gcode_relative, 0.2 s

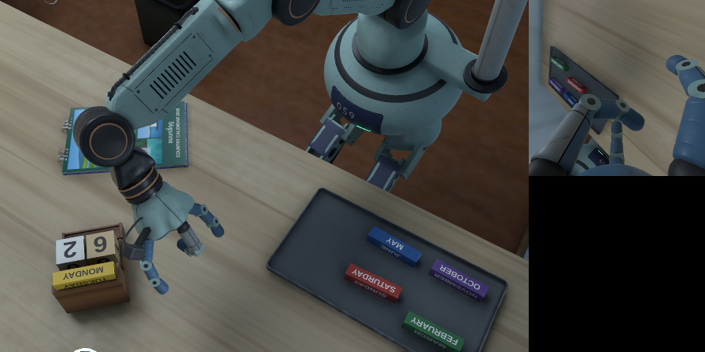R 613 103 162, -6 59 -81, -2 -81 -59, 96, tips 0 23 106, 63 36 147, -63 36 147. Base. Camera 849 446 967, -43 -39 -82, -67 75 0

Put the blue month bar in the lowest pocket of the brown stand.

G91 G1 X-33.5 Y31.5 Z-4.6 A0.2 B0.4 C11.7 S96.0
M100 (thumb) 0.0 0.0 1.1
